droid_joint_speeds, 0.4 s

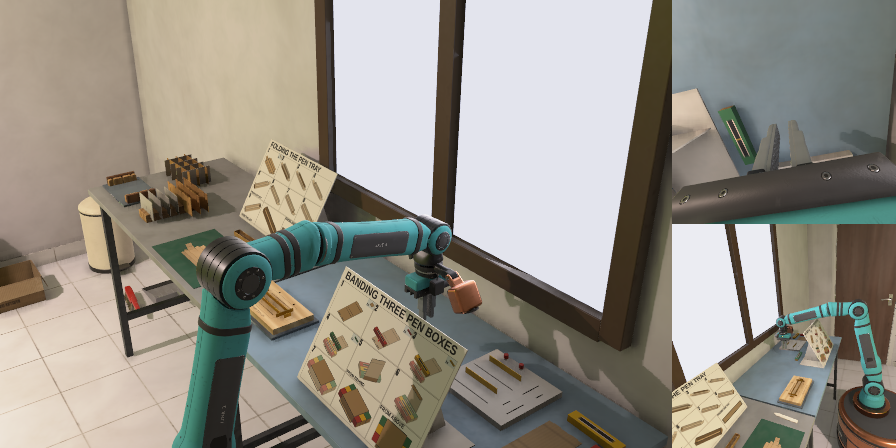R joints -19 9 95 0 75 94, 708 225 99, 0 0 -100, 97 25 0, 14. Base. Camera -23 -1205 1115, 29 85 -43, 94 -34 -2

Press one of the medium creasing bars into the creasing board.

[0.33, 0.14, -0.18, 0.00, 0.04, -0.33, 0.88, 0.000, 0.000, 0.000]
